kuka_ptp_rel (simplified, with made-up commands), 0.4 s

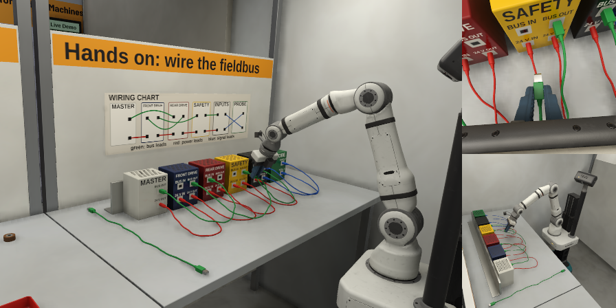R joints 1 15 106 -13 33 23, 636 -34 116, 45 -12 -88, -26 -97 0, 14. Torso joints 382. Base. Camera -142 1169 510, 59 -78 -21, -79 -61 6

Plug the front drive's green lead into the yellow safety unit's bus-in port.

PTP_REL {A1 2.00, A2 7.35, A3 -8.79, A4 8.72, A5 0.54, A6 -16.87}
GRIP(0.0)
